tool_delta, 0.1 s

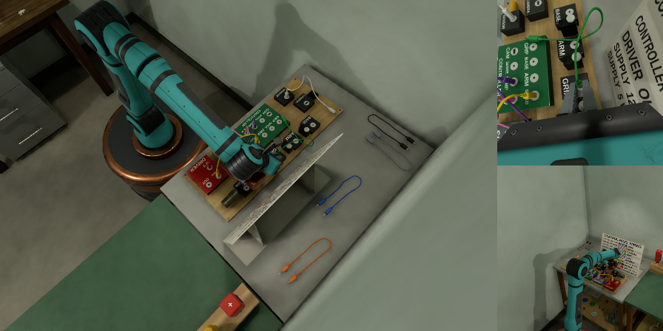R 28 972 491, 43 78 46, 73 0 -69, 11. Camera 1019, -6 90 43, 100 7 0

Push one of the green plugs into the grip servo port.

R500500500500501500514
